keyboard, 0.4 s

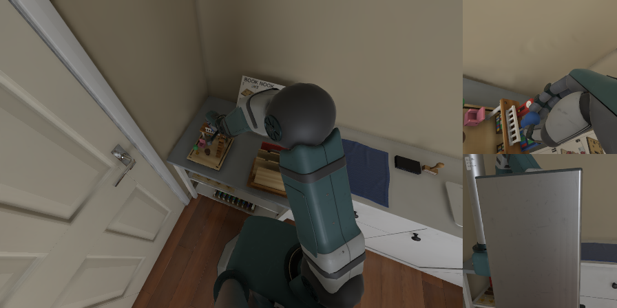R -82 656 526, -6 97 24, -50 -24 83, 18, tips 15 30 125, 24 63 126, 6 63 125. Base. Head 24 60. Camera 1653, 0 86 50, 100 0 0

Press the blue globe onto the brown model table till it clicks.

> a36 f89 s15 q3 x2
